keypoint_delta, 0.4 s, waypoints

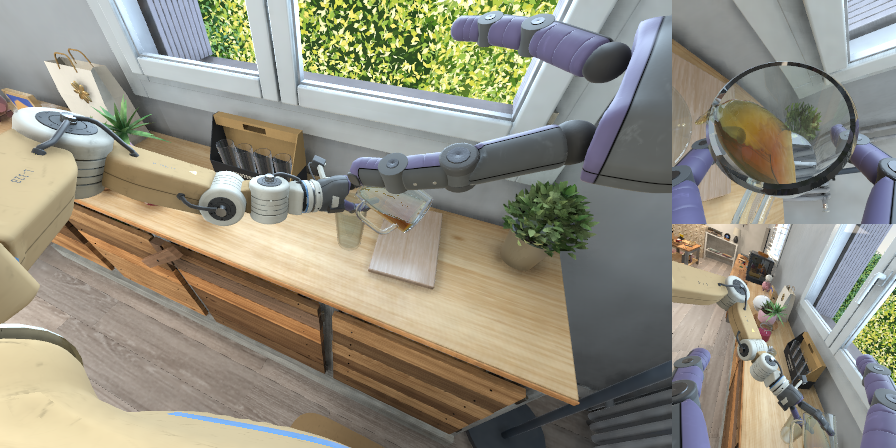R 62 79 198, -75 20 62, 54 -34 77, 126, tips 0 -74 146, 0 74 147. L 96 377 448, 90 23 37, 33 -92 -21, 86, tips 0 51 146, 0 -51 146. Camera 592, 0 73 68, 100 0 0

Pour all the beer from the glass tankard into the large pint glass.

R500500500500500500500500499 L496504502492498505516477490t500473497i500546490
